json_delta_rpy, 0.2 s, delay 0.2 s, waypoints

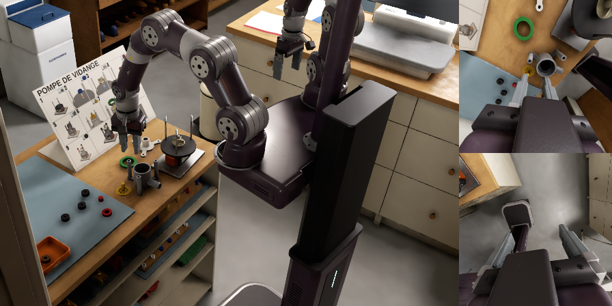R 279 -306 310, 0 0 -100, 0 -100 0, 94. L 469 222 150, 0 -1 -100, -86 -51 1, 32. Base. Camera -576 998 1159, 50 -61 -62, -74 -67 6

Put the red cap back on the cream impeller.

{"right": {"position": {"x": -0.6, "y": 0.5, "z": 0.2}, "rotation": {"roll": -0.1, "pitch": 0.0, "yaw": 0.0}}, "left": {"position": {"x": 1.0, "y": 90.5, "z": -59.9}, "rotation": {"roll": 0.4, "pitch": -0.3, "yaw": 5.6}}, "base": {"forward": 0.2, "left": -0.6, "turn_left": 0.0}}
